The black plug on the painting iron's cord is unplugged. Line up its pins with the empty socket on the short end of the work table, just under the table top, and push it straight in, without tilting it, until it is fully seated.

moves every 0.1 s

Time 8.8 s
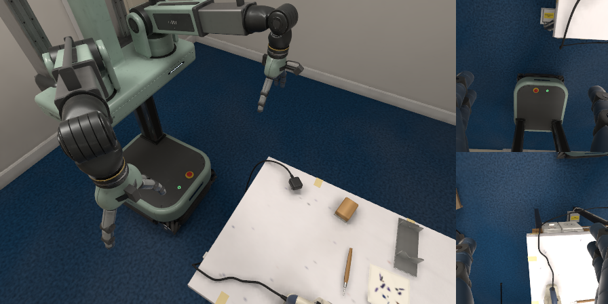C551 R448628310500600500551500586126t500425646i512574647m488574647e437577331 L535637421500600500449500414126t500575645i512426647m488426647e515584435

R500499500 L500499500
R500501500 L500501500
R500506501e500507500 L500507500e500508500
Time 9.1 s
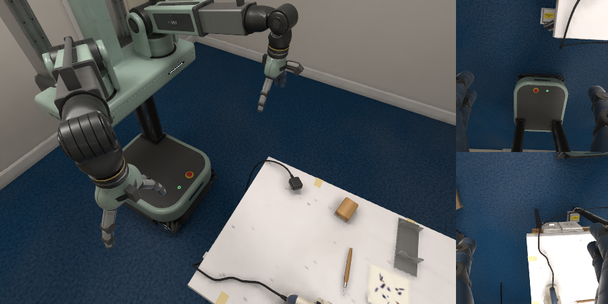C551 R448628310500600500551500586126t500425646i512574647m488574647e437577331 L535637421500600500449500414126t500575645i512426647m488426647e515584435

R500514501e500515500 L500515501e499516500
R500523501e500523500 L500523501e499524501
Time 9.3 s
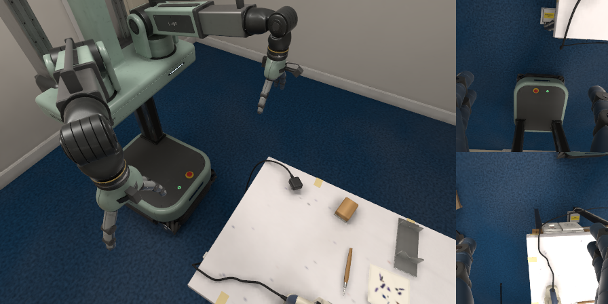C551 R448630310500600500551500586126t500425646i512574647m488574647e437579331 L535640421500600500449500414126t500575645i512426647m488426647e514586435

R500529500e500529500 L500528501e500528500
R500527500e500527500 L500526500e500526500
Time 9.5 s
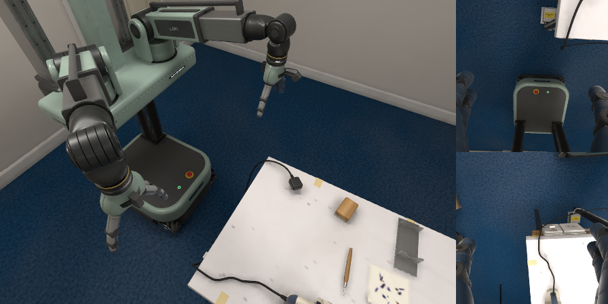C551 R448636310500600500551500586126t500425646i512574647m488574647e437584331 L535645421500600500449500414126t500575645i512426647m488426647e514591435

R500524500e500525500 L500524500e500525500
R500523500e500524500 L500524500e500525500
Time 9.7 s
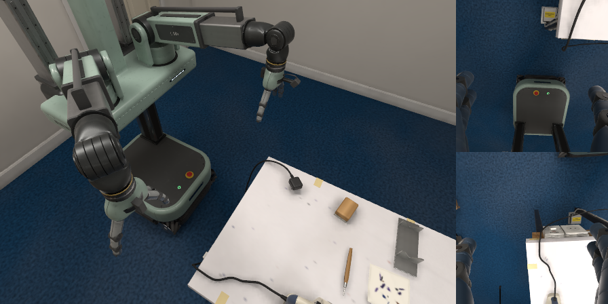C551 R448640310500600500551500586126t500425646i512574647m488574647e437589331 L535649421499600500449500414126t500575645i512426647m488426647e514596435

R500524501e500525500 L500525500e500526500
R500523501e500524500 L500523500e500524500
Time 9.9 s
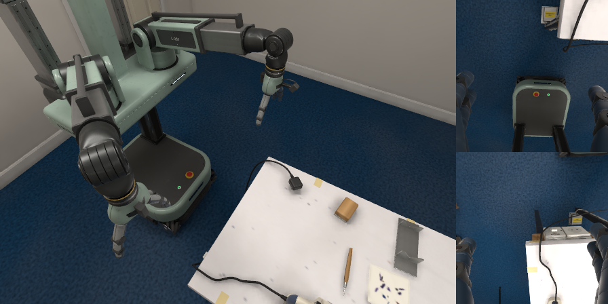C551 R448645310500600500551500586126t500425646i512574647m488574647e437593331 L535654421500600500449500414126t500575645i512426647m488426647e514600435

R500522501e500523500 L500522500e500523500
R500521500e500522500 L500522501e500523500
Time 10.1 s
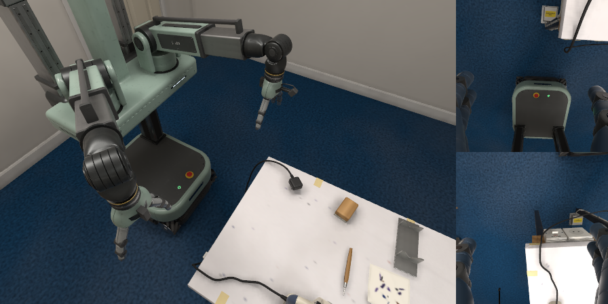C551 R448649310500600500551500586126t500425646i512574647m488574647e437597331 L535658421500600500449500414126t500575645i512426647m488426647e514604435

R500522500e500523500 L500522501e500523500
R500522500e500523500 L500522501e500523500
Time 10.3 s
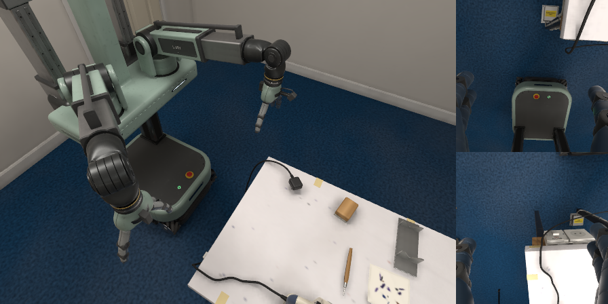C551 R448653310500600500551500586126t500425646i512574647m488574647e437601331 L535662421500600500449500414126t500575645i512426647m488426647e514609435

R500522501e500523500 L500521500e500522500
R501519501e500520500 L500519500e500520500
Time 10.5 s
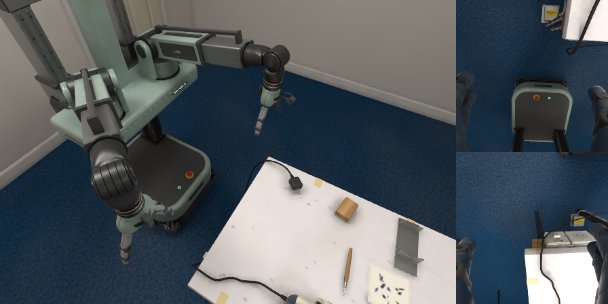C551 R448657310500600500551500586126t500425646i512574647m488574647e437605331 L535666421500600500449500414126t500575645i512426647m488426647e514613435

R501513500e501515500 L500514500e501516500
hold
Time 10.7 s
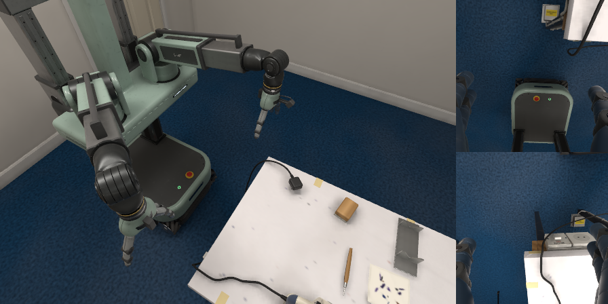C551 R448660310500600500551500586126t500425646i512574647m488574647e437608331 L535669421499600500449500414126t500575645i512426647m488426647e514616435

hold
hold
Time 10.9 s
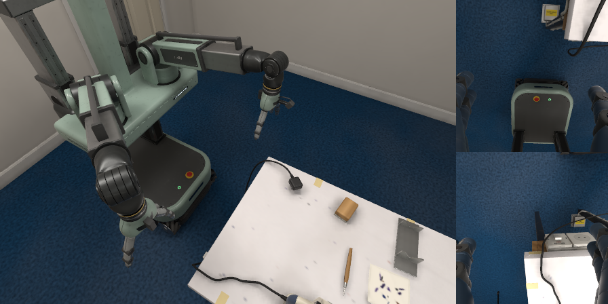C551 R448660310500600500551500586126t500425646i512574647m488574647e437609331 L535670421500600500449500414126t500575645i512426647m488426647e514616435

hold
hold
hold
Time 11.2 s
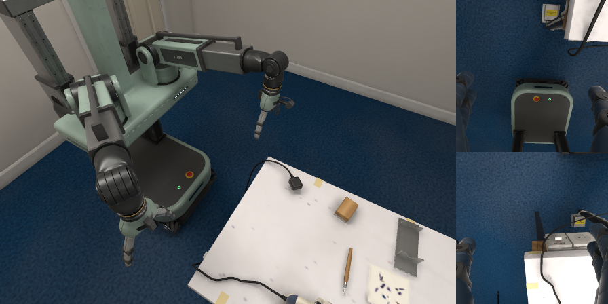C551 R448661310500600500551500586126t500425646i512574647m488574647e437609331 L535670421499600500449500414126t500575645i512426647m488426647e514616435

L501500498500501500500t500491500i500510500m500510500
L503500494499503499500t500488500i500512500m500512500
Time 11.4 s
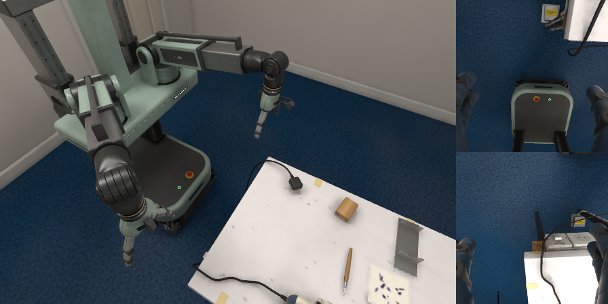C551 R448661310500600500551500586126t500425646i512574647m488574647e437609331 L535670421500600500449500414121t500570646i512432647m488432647e515617435

L505501488498505498500t500489500i500511500m500511500
L507501483497508498500t500492499i500511499m500511499
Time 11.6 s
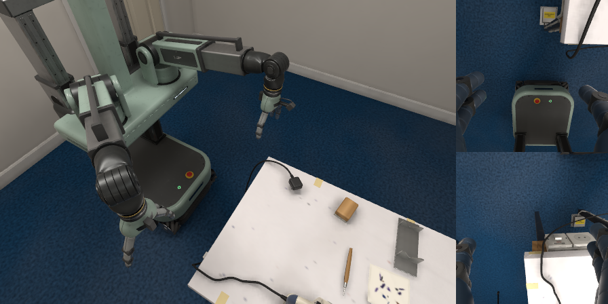C551 R448661310500600500551500586126t500425646i512574647m488574647e437609331 L536670418501600499446499416107t500563646i512439647m488439647e515617434

L509502477496510497500t500493500i500511500m500511500
R500499501 L511502472495512497500t500494500i500511500m500511500
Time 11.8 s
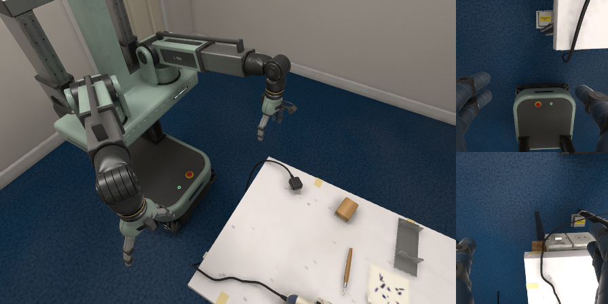C551 R448661310500600500551500586126t500425646i512574647m488574647e437609331 L538671414502600496440498420096t500559646i512446647m488446647e516617431

L513503467494514496500t500494500i500512500m500512500
L515503464494516495500t500493500i500510500m500510500
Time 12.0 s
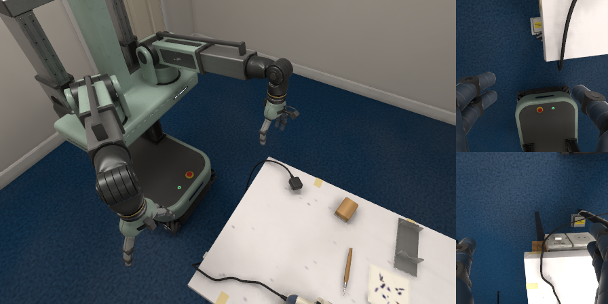C551 R448661310500600500551500586126t500425646i512574647m488574647e437609331 L541671408504600493434497425085t500555646i512453647m488453647e517617428

L517504461493517495500t500492500i500505500m500505500
L518505460493518495500t500491500i500503500m500503500
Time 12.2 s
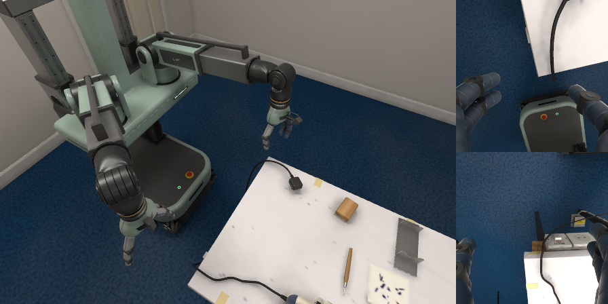C551 R448661310500600500551500586126t500425646i512574647m488574647e437609331 L544672400506599488426496433077t500550646i512456647m488456647e519618424

L518507460493518495500t500497500i500501500m500501500
L517507460493518494500t500495500i500508499m500508499
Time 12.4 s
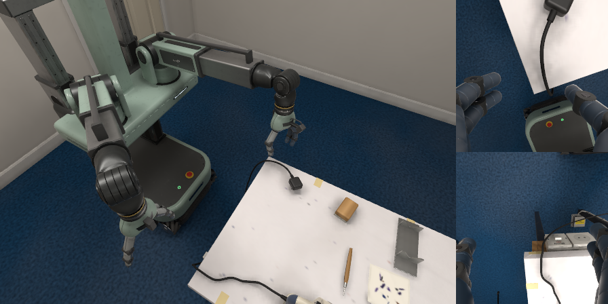C551 R448661310500600500551500586126t500425646i512574647m488574647e437609331 L547673393507598484419496442074t500548646i512457647m488457647e522619420

L517506459492518494500t500498500i500501500m500501500
L516505460492517495500t500496500
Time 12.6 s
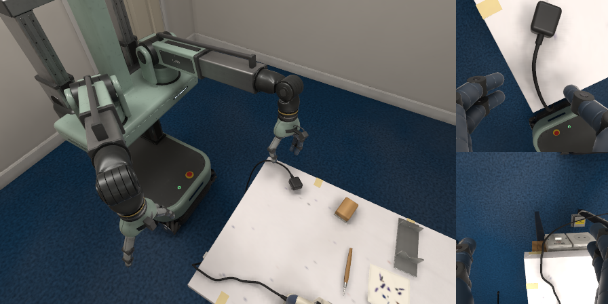C551 R448661310500600500551500586126t500425646i512574647m488574647e437609331 L550675385508597478413497452069t500546646i512460646m488460646e524621416

L516505463493516495500
L515504466494514496500
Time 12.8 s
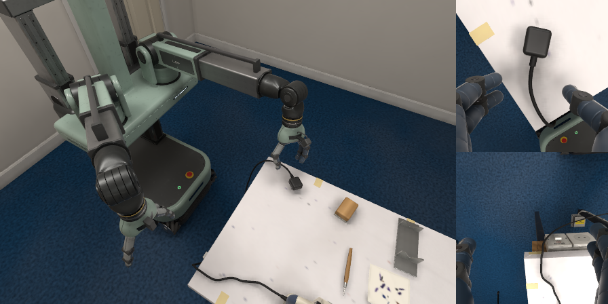C551 R448661310500600500551500586126t500425646i512574647m488574647e437609331 L553676378509596474408497460069t500544646i512458647m488458647e527622412

L513502471495512496500
L510501477496510497500
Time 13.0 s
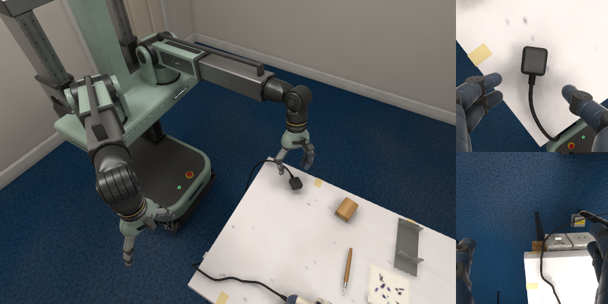C551 R448661310500600500551500586126t500425646i512574647m488574647e437609331 L555676373509595470406498467069t500544646i512458647m488458647e529623408

L507500484497508497500
L504499490497505498500
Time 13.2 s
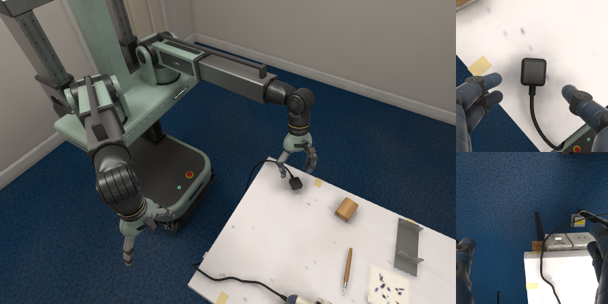C551 R448661310500600500551500586126t500425646i512574647m488574647e437609331 L556676370509594468404499472069t500544646i512458647m488458647e531624406

L502499495498503499500
hold
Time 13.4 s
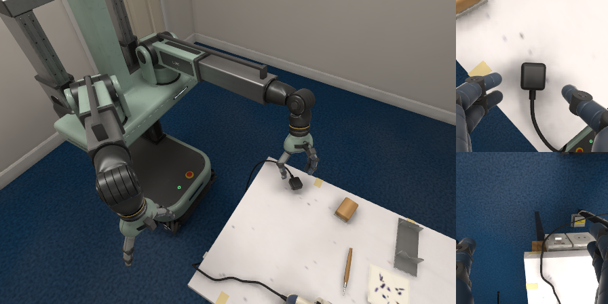C551 R448661310500600500551500586126t500425646i512574647m488574647e437609331 L557676369509594467404499473069t500544646i512458647m488458647e531624406

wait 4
L500498501
hold
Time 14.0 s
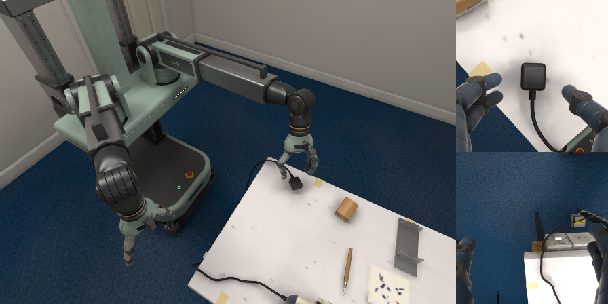C551 R448661310500600500551500586126t500425646i512574647m488574647e437609331 L557676369508594467404499474069t500544646i512458647m488458647e531624406

hold
hold
L500501499t500494500i500506500m500506500
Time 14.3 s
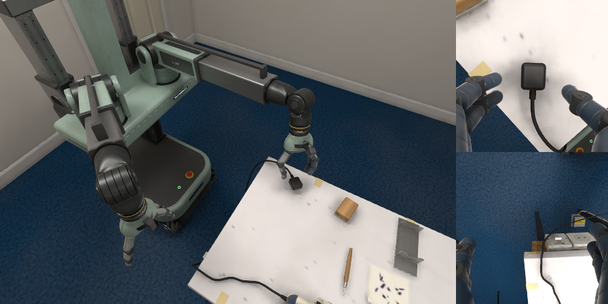C551 R448661310500600500551500586126t500425646i512574647m488574647e437609331 L557676369509594467404499473069t500544646i512458647m488458647e531624406

L500503498t500497500i500502500m500502500
L500506497t500486498i500511499m500511499
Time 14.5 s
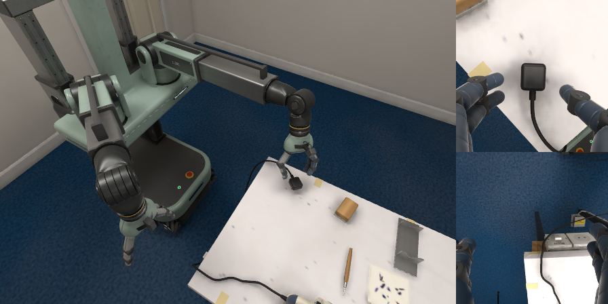C551 R448661310500600500551500586126t500425646i512574647m488574647e437609331 L557676369508594467404499473062t500540646i512461647m488461647e531624406

L501508497501499500500t500495500i500505500m500505500
L501511496t500495500i500505500m500505500
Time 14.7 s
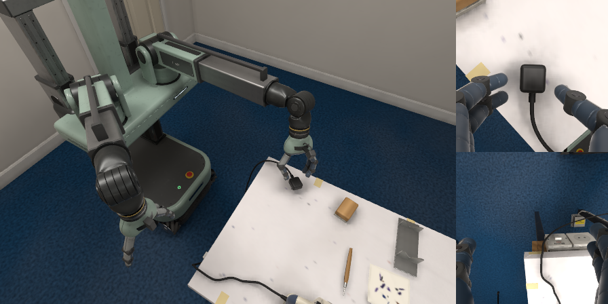C551 R448661310500600500551500586126t500425646i512574647m488574647e437609331 L557678368508594467404499473051t500533645i512466646m488466646e531625405

L501513496t500494499i500505499m500505499
L501513496t500482496i500513498m500513498
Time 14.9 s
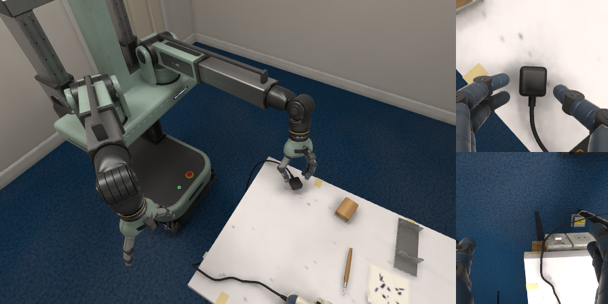C551 R448661310500600500551500586126t500425646i512574647m488574647e437609331 L557680367509594468404500473048t500532645i512467646m488467646e531627404

L502512496501500500500t500495500i500504500m500504500
L501510497t500506501i500497501m500497501
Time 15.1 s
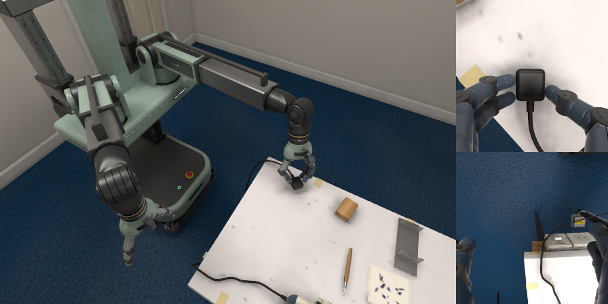C551 R448661310500600500551500586126t500425646i512574647m488574647e437609331 L557682367509594468404500473032t500523643i512474645m488473645e532629403

L500508498t500512502
L500504499t500508501
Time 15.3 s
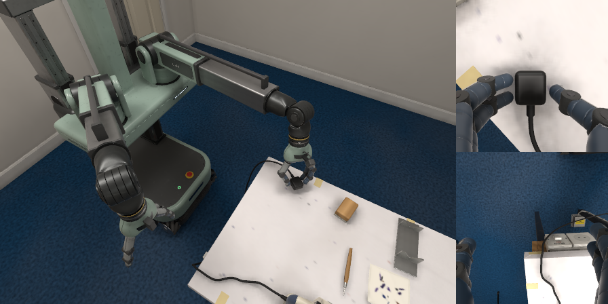C551 R448661310500600500551500586126t500425646i512574647m488574647e437609331 L557684366509595469404500473044t500531645i512470646m488470646e532631402

Lt500502500
hold
Lt500499500
L500499500
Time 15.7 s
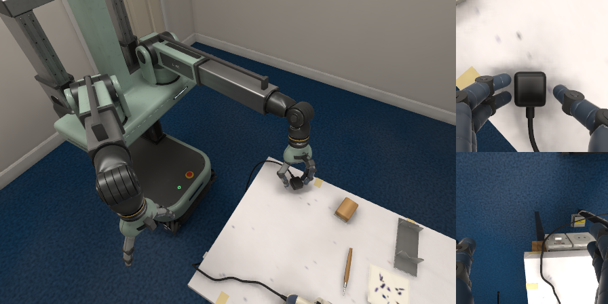C551 R448661310500600500551500586126t500425646i512574647m488574647e437609331 L557685366509595469404500473048t500533645i512468646m488468646e532631402

hold
L500499500500499500500t500495500i500505500m500505500
L500499500500497500500
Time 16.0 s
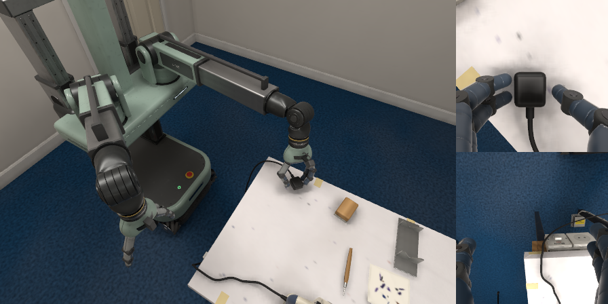C551 R448661310500600500551500586126t500425646i512574647m488574647e437609331 L557685366509595469404500472043t500531645i512470646m488470646e532631402

L500498499500495500500t500495500i500505500m500505500
Lt500495500i500505500m500505500
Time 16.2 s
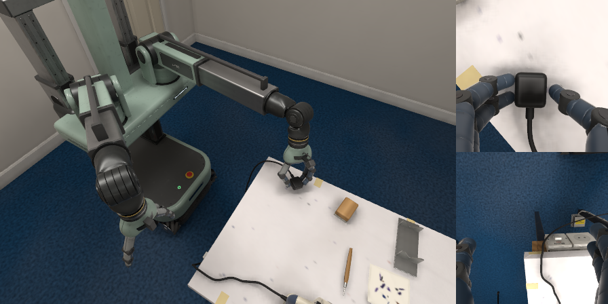C551 R448661310500600500551500586126t500425646i512574647m488574647e437609331 L557684366510595469405500469038t500528645i512473646m488473646e531631402

Lt500495500i500505500m500505500
Lt500495500i500505500m500505500
Lt500499500i500501500m500501500
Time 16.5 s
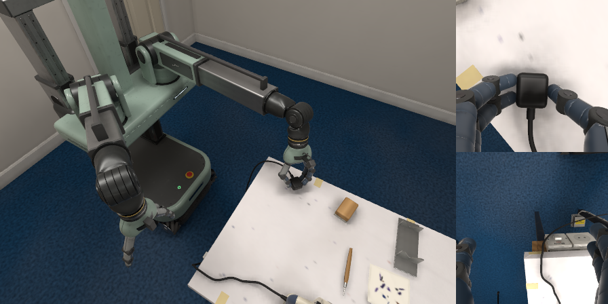C551 R448661310500600500551500586126t500425646i512574647m488574647e437609331 L557684366510595469405500468033t500526646i512475647m488475647e531631402

Lt500488496i500509497m500509497
Lt500476490i500518494m500518494
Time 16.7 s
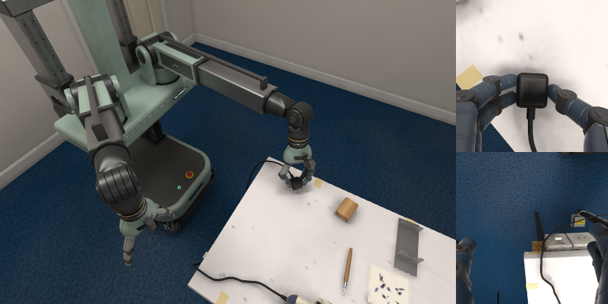C551 R448661310500600500551500586126t500425646i512574647m488574647e437609331 L557684366510595469405500468031t500525645i512476646m488476646e531631402

Lt500468484i500525490m500525490
Lt500469485
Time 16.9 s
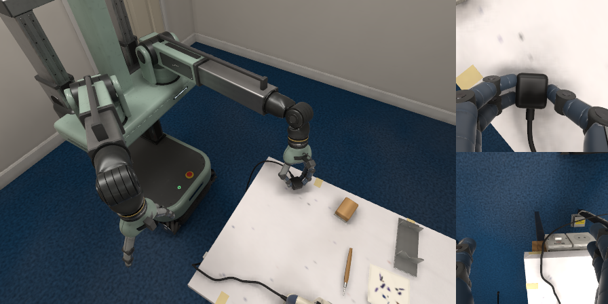C551 R448661310500600500551500586126t500425646i512574647m488574647e437609331 L557684366510595469405500468030t500523644i512476646m488476646e531631402

Li500525490m500526490
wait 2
R500499500 L499497500
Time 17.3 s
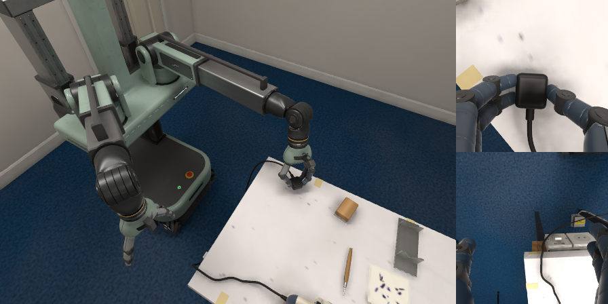C551 R448661310500600500551500586126t500425646i512574647m488574647e437609331 L557684366510595469405500468030t500523644i512476646m488476646e531631402

R500500500501499499500 L499496500
R501500499 L499493501499500500500
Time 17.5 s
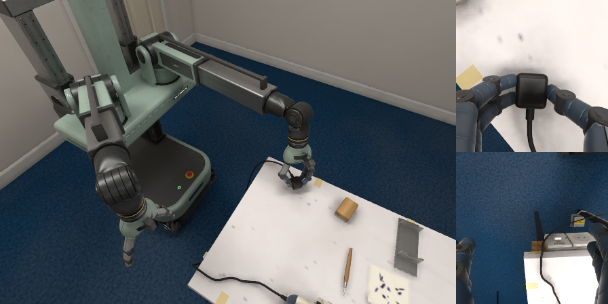C551 R448661310500600501551499586126t500425646i512574647m488574647e437609330 L557684365510595469405500468030t500523644i512476646m488476646e531630401

R502500499502498498500 L499491501499500499500
R503501499502498497500 L498488502498500499500
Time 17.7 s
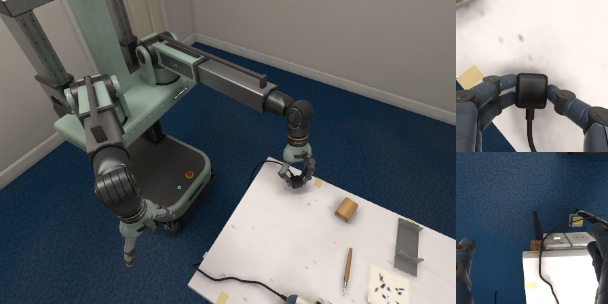C551 R449661310501600502550498587126t500425646i512574647m488574647e437609330 L557682366511594469405500468030t500523644i512476646m488476646e531629402

R504501498502497496500 L497485502497500498500
R504502497503496495500 L495482502495500497500
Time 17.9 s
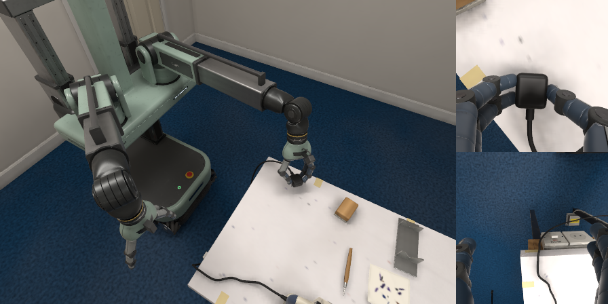C551 R450661309504600503548495588126t500425646i512574647m488574647e436610329 L556680366512594467405501468030t500523644i512476646m488476646e529628403

R505501497504495494500 L494480501493500495500
R505502497504495493500 L492480501491501493500
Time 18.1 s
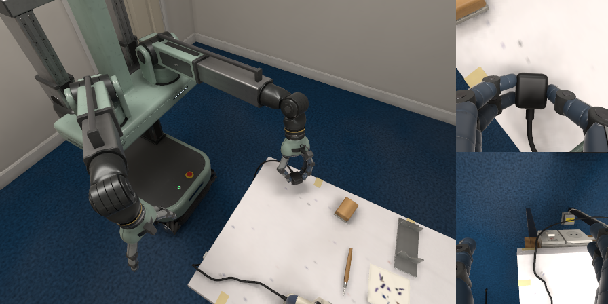C551 R450662308507600506545491589126t500425646i512574647m488574647e435610327 L555676366515592462405502468030t500523644i512476646m488476646e527626405

R505502496504494492500 L491481501489501492500
R506503495504494491500 L490483502486501491500
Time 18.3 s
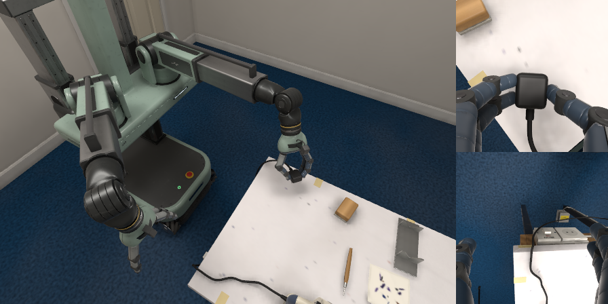C551 R451662308512599509541487590126t500425646i512574647m488574647e434611325 L554673366519588456405505469030t500523644i512476646m488476646e523625409

R506503495505493490500 L489484502484500490500
R507502495505493489500 L488486501482500489500
